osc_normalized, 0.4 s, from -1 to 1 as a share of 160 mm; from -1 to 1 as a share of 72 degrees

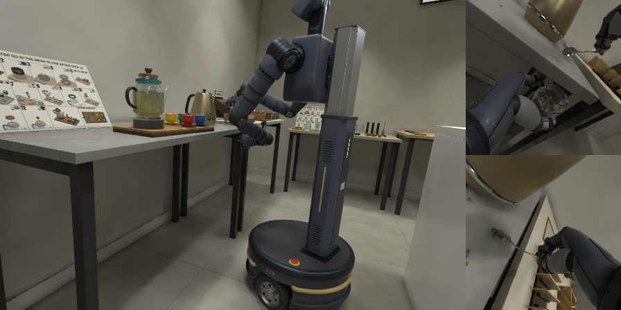R 673 -128 886, 31 -48 -82, 92 36 14, 0, tips 14 42 125, 24 53 125, 6 54 125, -10 43 56, -22 42 51. L 495 -93 720, 67 -69 -26, -72 -70 1, 56, tips 15 -11 125, 24 -82 125, 7 -83 126, -10 -43 56, -22 -41 51. Base. Camera -559 1161 931, 67 -72 -19, -72 -69 7

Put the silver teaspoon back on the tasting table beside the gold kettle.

[-0.106, -0.061, -0.061, 0.091, 0.011, 0.026, 1.00, 0.000, 0.000, 0.000, 0.000, 0.000, 0.000, 0.000, 0.000, 0.000, 0.000, 0.000, 0.000, 0.000, 0.000, 0.000, 0.000, 0.000, 0.000, 0.000, 0.000, 0.000, 0.14, 0.000, 0.000, 0.000, 0.000, 0.000, 0.000, 0.000, 0.000, 0.000, 0.000, 0.000, 0.000, 0.000, 0.000, 0.000, 0.000, 0.000, 0.000]
